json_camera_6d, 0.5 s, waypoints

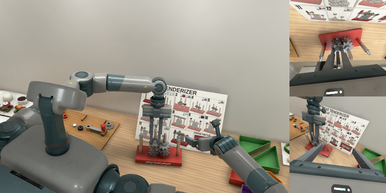R 246 174 1422, -15 -2 99, 99 -8 15, 128. L 49 202 1572, -5 97 25, 100 7 -6, 25. Base. Camera 1169, 2 -82 -57
{"right": {"position": [0.246, 0.174, 1.422], "rotation": [-0.072, -0.997, -0.033, 0.986, -0.076, 0.151], "gripper": 0.128}, "left": {"position": [0.049, 0.202, 1.572], "rotation": [0.077, -0.246, 0.966, 0.996, 0.069, -0.062], "gripper": 0.025}, "base": [0.000, 0.000, 0.000]}

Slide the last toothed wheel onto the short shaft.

{"right": {"position": [0.246, 0.174, 1.422], "rotation": [-0.072, -0.997, -0.033, 0.986, -0.076, 0.150], "gripper": 0.128}, "left": {"position": [0.048, 0.194, 1.566], "rotation": [0.077, -0.246, 0.966, 0.996, 0.069, -0.062], "gripper": 0.040}, "base": [0.000, 0.000, 0.000]}
